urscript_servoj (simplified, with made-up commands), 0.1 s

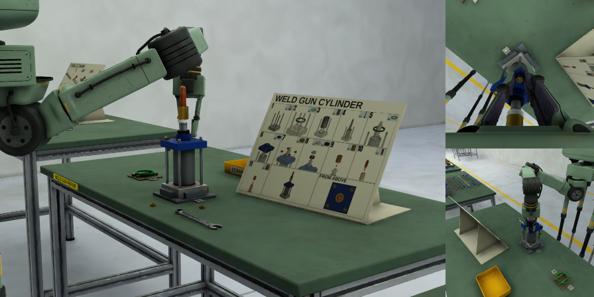R joints 35 115 -87 92 -63 101 5, 703 103 171, -11 -10 -99, 80 -61 -2, 19. Torso joints 570. Base. Camera -196 -1355 408, 56 81 -17, 82 -57 0
servoj([0.6145, 2.0123, -1.5101, 1.6023, -1.0928, 1.7573, 0.0935])
rq_move(215)
set_torso([0.570])
set_base([0.000, 0.000, 0.0000])

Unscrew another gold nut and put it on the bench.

servoj([0.6206, 2.0204, -1.5152, 1.6012, -1.0904, 1.7493, 0.6001])
rq_move(216)
